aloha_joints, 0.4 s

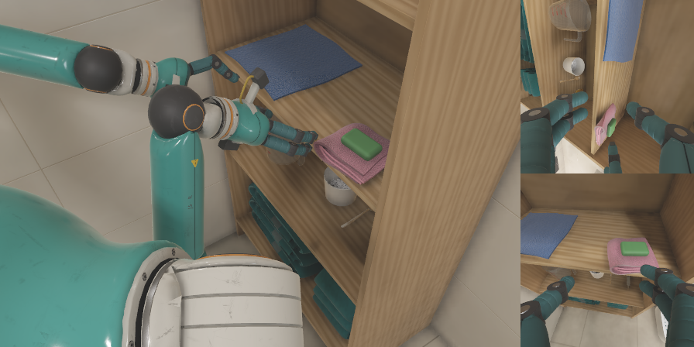R joints 52 -18 -8 131 -60 -103 106, 504 -191 444, 66 -46 -59, -57 -82 0, 85, tips 0 -52 146, 12 50 146, -12 50 147. L joints 112 56 -88 112 34 -33 -108, 588 -56 437, 55 -65 -52, 40 -34 85, 50, tips 0 34 146, 12 -33 147, -12 -33 147. Torso joints 365. Camera -57 -315 933, 66 21 -72, 24 -97 -6
[1.957, 0.980, -1.538, 1.954, 0.592, -0.568, -1.891, 0.39, 0.000, 0.034, 0.146, 0.012, -0.033, 0.147, -0.012, -0.033, 0.147, 0.901, -0.306, -0.148, 2.283, -1.048, -1.790, 1.855, 0.67, 0.000, -0.052, 0.146, 0.012, 0.050, 0.146, -0.012, 0.050, 0.147, 0.365]

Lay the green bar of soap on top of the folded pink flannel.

done
